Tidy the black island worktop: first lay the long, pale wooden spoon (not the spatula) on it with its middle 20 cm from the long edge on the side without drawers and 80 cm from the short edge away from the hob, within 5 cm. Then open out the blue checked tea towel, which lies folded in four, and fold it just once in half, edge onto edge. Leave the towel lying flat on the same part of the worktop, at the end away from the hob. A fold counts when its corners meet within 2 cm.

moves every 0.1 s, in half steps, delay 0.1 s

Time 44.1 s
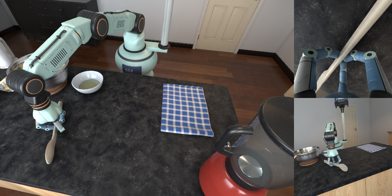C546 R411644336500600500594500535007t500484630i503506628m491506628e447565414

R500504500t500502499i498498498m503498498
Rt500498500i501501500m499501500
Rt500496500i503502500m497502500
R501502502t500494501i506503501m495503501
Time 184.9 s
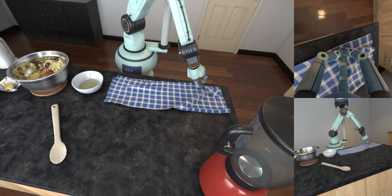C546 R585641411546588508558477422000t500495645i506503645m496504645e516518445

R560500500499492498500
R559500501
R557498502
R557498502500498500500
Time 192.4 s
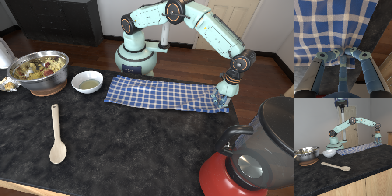C546 R600643376500600500587500451007t500490648i511507648m489506647e541552433

Rt500505499m505497500
R499506498t500503499i497497499m502499499
Rt500511494i486490492m512492492
Rt500520487i474484482m523486482
R500504500t500528480i466479471m532481472
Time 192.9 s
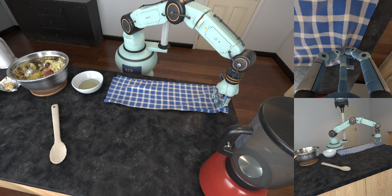C546 R600643376500600500587500451004t500492648i509507647m491506647e541552433

Rt500527481i471480474
Ri477480477m531481474
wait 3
R501490497
R500478493
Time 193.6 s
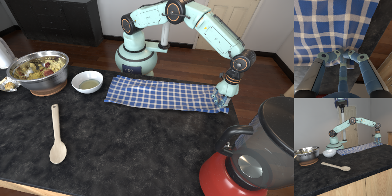C546 R600643376500600500587500451001t500493647i501507644m491506647e541552433

R499472491
R500472493
R499482496
hold
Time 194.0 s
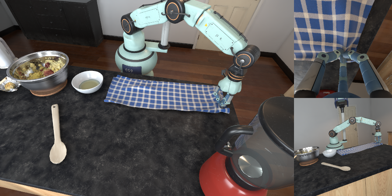C546 R600637374500600500587500451001t500493647i501507644m491506647e540551433

R500500500
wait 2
R496502491
R490506482
R489510481
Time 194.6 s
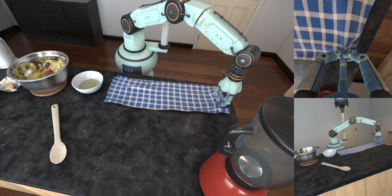C546 R599637372500600500587500451001t500493647i501507644m491506647e540552432

R492512484
R492514488
R494514492
R498510494
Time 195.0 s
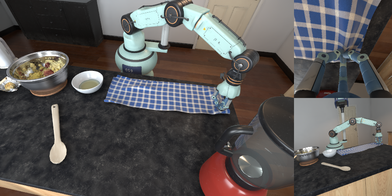C546 R597640369500600500587500451001t500493647i501507644m491506647e539554430

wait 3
Rt500524484i479483480m528483476
Rt500510492i492491492m515490488
Rt500494498i508501500m499500497
Rt500489500i514505503m492504500
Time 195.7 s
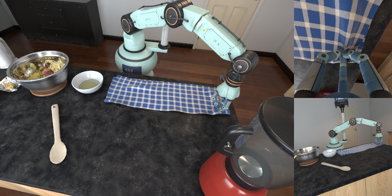C546 R597641369500600500587500451001t500492647i501507644m491506647e539555430

Rt500488501i517505504m491506501
Rt500491501i513503503m493505502
Rt500497500i506500501m497502501
Ri501499500
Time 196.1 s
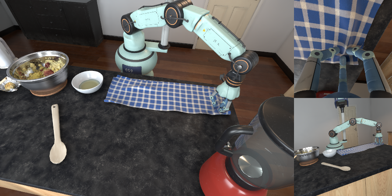C546 R597641369500600500587500451022t500480647i516511647m484509647e539555430

Rt500501500
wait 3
R497502485497500499500
R496504469
R495502460
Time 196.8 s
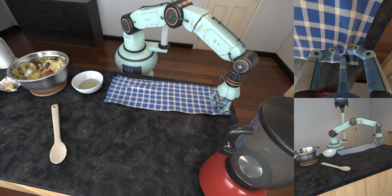C546 R597641368500600499587499451023t500481647i517510647m483510647e539555429

R494496458499500498500
R491478470
R490458485
R480450499500502500500
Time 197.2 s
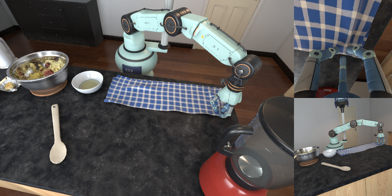C546 R595638359501600499587499451023t500481647i517510647m483510647e539562426

R467452508500506500500
R442458522500510500500
R424464534501514502500
R419466540501514502500
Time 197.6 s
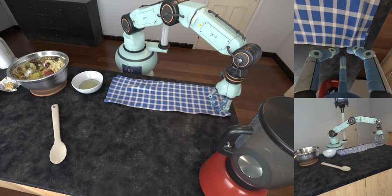C546 R585628363501600498584498446023t500481647i517510647m483510647e530542430

R428472537504514502500
R457484522
hold
R500500500
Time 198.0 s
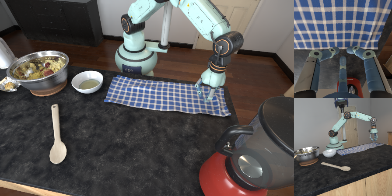C546 R573623369500600500580500440023t500481647i517510647m483510647e523532434

hold
R494500502500502500500t500495500i504502500m496502500
R468500514500506500500
R438500530500510500500
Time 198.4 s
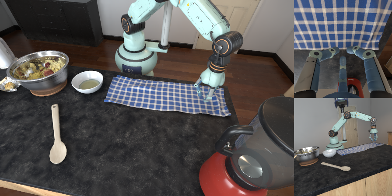C546 R572623370500600500579500439026t500479647i518510647m482510647e521529435

R411500543500514500500i502501500m498501500
R395500552500518500500
R390502552500518500500
R389502553501518502500
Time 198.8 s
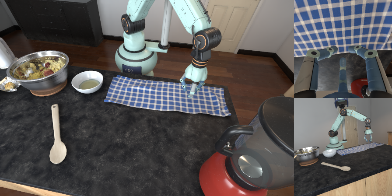C546 R554623378500600499573499431032t500476647i521512647m479512647e511519441

R390502555501518502500
R390502555501518502500
R389502553501518502500
R390500552501518502500
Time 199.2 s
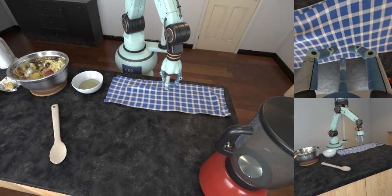C546 R530624390500600499562499422032t500476647i521512647m479512647e498508452

R389500553503518501500
R387502555503518501500
R389502553502518503500
R394504550502518503500
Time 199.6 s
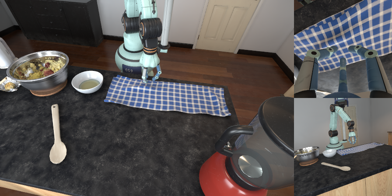C546 R506624403501600499551499414032t500476647i521512647m479512647e487502463

R410508542501514502500
R424512534501510502500
R436516526499508503500
R441520523499506503500
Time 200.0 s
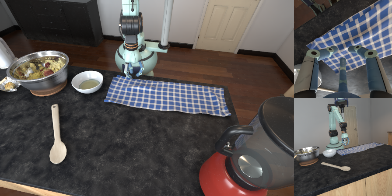C546 R485626413501600500541499409032t500476647i521512647m479512647e482499471

R442524522501506502500
R444526521501506502500
R451522521501506502500
R461518517
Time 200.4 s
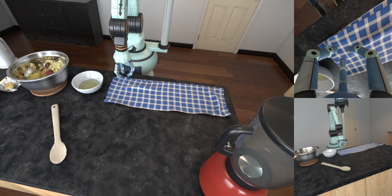C546 R473631418501600500537499407032t500476647i521512647m479512647e479499470

R478510510
R492504503
hold
R500500500
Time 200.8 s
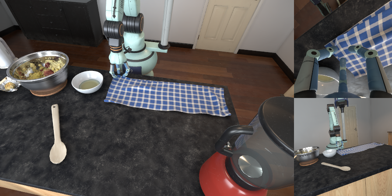C546 R467634420500600500535500406032t500476647i521512647m479512647e478500469

R500502500
R499514498
R499528498501502502500
R501534497
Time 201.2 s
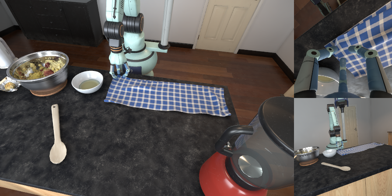C546 R467636420500600500535500406032t500476647i521512647m479512647e477501466

R501532497
R500520500
hold
hold
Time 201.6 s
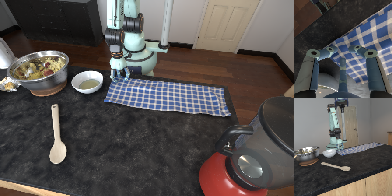C546 R467641420499600501534501406032t500476647i521512647m479512647e476503461

hold
hold
hold
R500502500
hold
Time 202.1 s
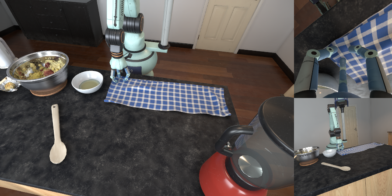C546 R467641420499600500534501406032t500476647i521512647m479512647e476503461

R499504498
hold
hold
hold
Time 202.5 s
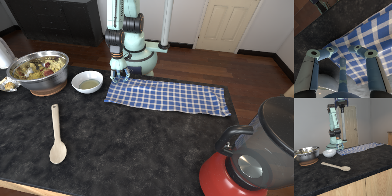C546 R467642420499600500534501406032t500476647i521512647m479512647e476503460

hold
R500502500
hold
R500502500
R500502500
R500502500
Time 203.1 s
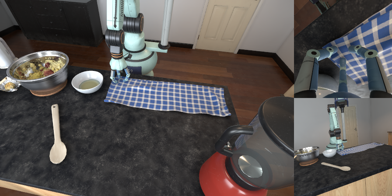C546 R467642420499600500534501406032t500476647i521512647m479512647e476503460

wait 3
R500502500
hold
R500502500
R500504500
hold
hold
Rt500505500i496498500m505498500
hold
Ri496498500m505497500
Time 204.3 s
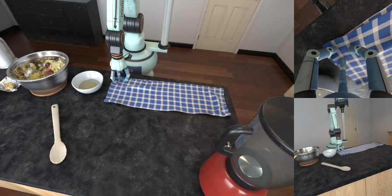C546 R467643420499600500534501406029t500478646i520511647m481511647e476503459

Rt500504500i496497500m505497500
Rt500504500i496497500m505497500
Rt500504500i495497500m505497500
Rt500504500i495497500m505497500
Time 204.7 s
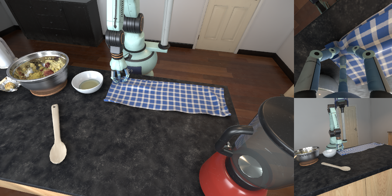C546 R467643420499600500534501406020t500482646i516509647m485509647e476503459

Rt500505500i495497499m505497499
R501502502t500505500i495497499m505497499
Rt500505500i495497500m505497500
Rt500505500i495498500m504497500
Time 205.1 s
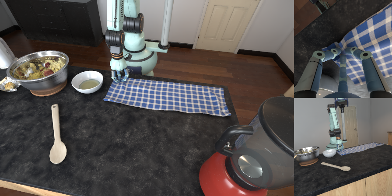C546 R467643420499600500534501406010t500487647i512507647m490506647e476503460

R500504500t500505500i495497500m504497500
R499504498t500505499i494497499m505497499
Rt500501499i498499499m506496499
R499504498m506496499
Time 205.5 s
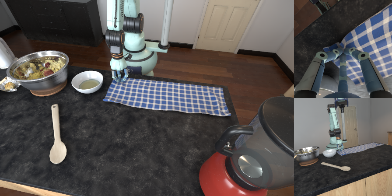C546 R467643420499600500534501406003t500490648i509505648m493505648e476503460

Rt500506497i492495496m507495496
R500502500t500516492i480488487m518490486
R501502502t500525485i471483477m527484475
Rt500527482i470481473m529483472
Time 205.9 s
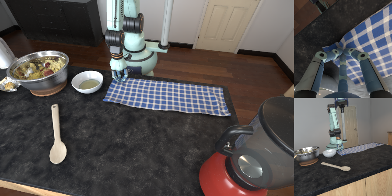C546 R467643420499600500534501406000t500490647i506505647m496503647e476503460

Rt500526483m528483474
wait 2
R499492498
R498482497499500498500
R496478498
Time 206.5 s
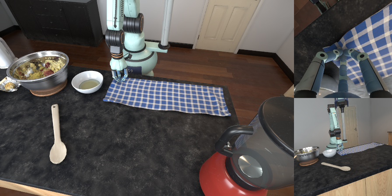C546 R467642420499600500534501406000t500491647i506505646m497503646e476503460

R496478498
R498486497
hold
hold
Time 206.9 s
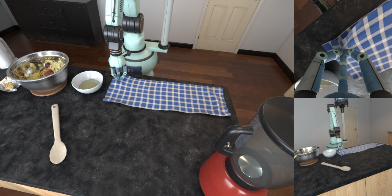C546 R466638419500600500534500406000t500491647i506505646m497503646e477501464

R493502500
R487506499500498500500
R487506499
R487506499
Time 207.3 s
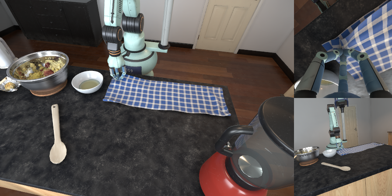C546 R464639419500600500535500406000t500491647i506505646m497503646e476502463

hold
hold
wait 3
R498502501t500523485i473483477m525485477
R497504502t500510493i487491489m511493490
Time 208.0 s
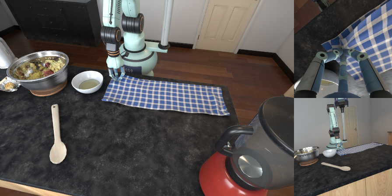C546 R463639419500600500535500406000t500491647i506505646m497503646e475502463

R497506502t500495499i504501498m493503499
R495506503t500489500i511505500m486507501
R493502504t500488501i512506501m485509502
R495500503t500492501i509505502m490507502
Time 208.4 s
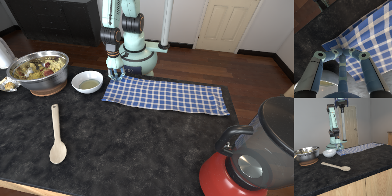C546 R462640420500600500535500406011t500485646i511507645m489506645e475503462

R497500502i504502501
Rm500501500
Rt500501500
hold
R501500502
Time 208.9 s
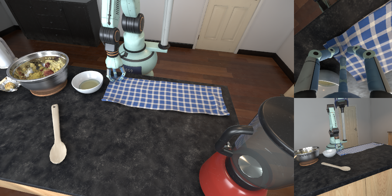C546 R462640420500600500535500406024t500480646i518510647m483510647e474502462

R508500509500494500500
R515502519500486500500
R513504523500484500500
R506508523500484500500
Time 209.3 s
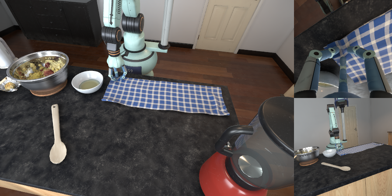C546 R464641423500600500543500410024t500481646i518510647m483510647e475502464

R489508519500486500500
R476508518500488500500
R468504514500488500500
R467500512501488502500i499500500
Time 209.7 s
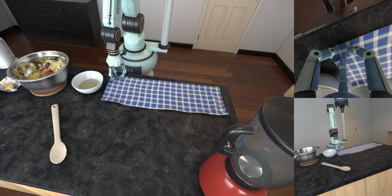C546 R461642427500600500551499414024t500481646i518510647m483510647e474502464

R471488510501490502500
R478476507500490500500
R492460503500492500500
R511450498501492502500
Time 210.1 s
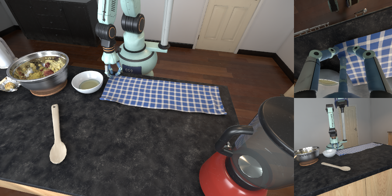C546 R455637429500600500558499419023t500481646i517510647m483510647e474500470

R545456489501492502500
R574466481500492500500
R591470477500492500500
R595472477502490499500
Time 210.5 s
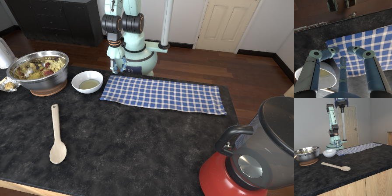C546 R469628425499600500563501422023t500481646i517510647m483510647e480497478

R592472479501490497500
R581474481498492497500
R548486489
R517496496
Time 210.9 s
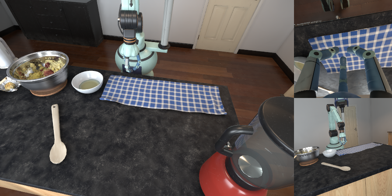C546 R485623422499600499567500426023t500481646i517510647m483510647e481497481

hold
R500500500502500499500
hold
hold
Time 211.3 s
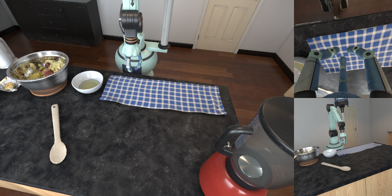C546 R486623421500600500567500426023t500481646i517510647m483510647e481497481

R506468491t500494500i505503500m495502500
R512434482t500482500i516509500m484508500
R515412476t500473500i525514500m475514500
R517404472t500467501i532518500m468518500
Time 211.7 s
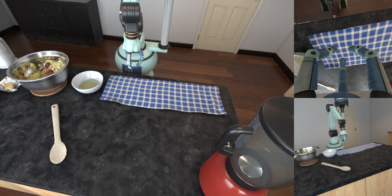C546 R488611418500600500567500426052t500465647i529517647m471516647e481496487

R517404472t500460500i535520500m465520500
R516410474t500464500i529517500m471517500
R513428479t500477499i521512499m479512499
R508450487i512507499m488507499
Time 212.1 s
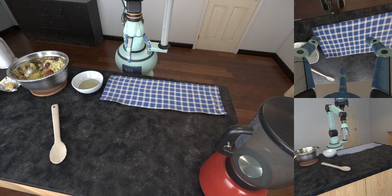C546 R491592413500600500567500426137t500422647i566538648m434538648e480496492

R504474492t500495499i505503499
hold
hold
Rt500501500
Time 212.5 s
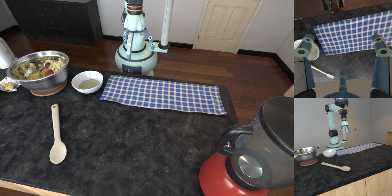C546 R492588412500600500567500426142t500417646i571541647m428541647e480496492

hold
Rt500501500
hold
hold
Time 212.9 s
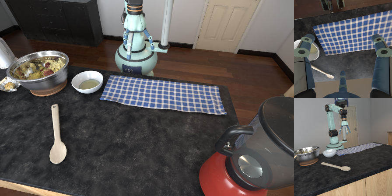C546 R492588412500600500567500426142t500418646i571541647m429541647e480496492

hold
hold
hold
hold
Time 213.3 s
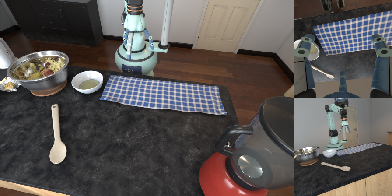C546 R492588412500600500567500426142t500418646i571541647m429541647e480496492

done
